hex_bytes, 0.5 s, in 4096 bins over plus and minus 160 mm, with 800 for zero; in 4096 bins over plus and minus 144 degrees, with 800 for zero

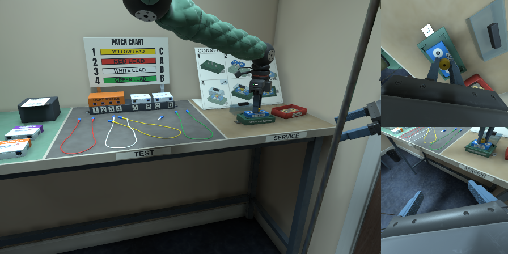R 408 244 630, -74 51 43, 46 -8 88, 110. L 265 289 949, 0 100 -1, 48 0 88, 24. Base. Camera 341, 0 36 93, 100 -1 0

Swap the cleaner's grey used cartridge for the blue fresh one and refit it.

800800800800800800000800801804802802B56FF7800800800
